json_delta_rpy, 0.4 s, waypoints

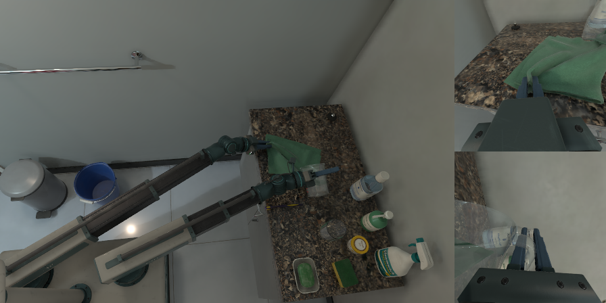R 307 -1003 1037, 13 -98 14, -18 11 98, 13. L 512 -793 894, 18 -87 -47, -98 -20 1, 9. Camera -75 -443 2075, 43 -12 -90, -11 -99 7

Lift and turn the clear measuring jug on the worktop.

{"right": {"position": {"x": -7.9, "y": -3.9, "z": 2.0}, "rotation": {"roll": -0.4, "pitch": 1.1, "yaw": 0.3}, "grip": 0.00}, "left": {"position": {"x": 5.2, "y": 2.9, "z": -0.6}, "rotation": {"roll": 0.1, "pitch": -0.4, "yaw": 0.4}, "grip": 0.05}}
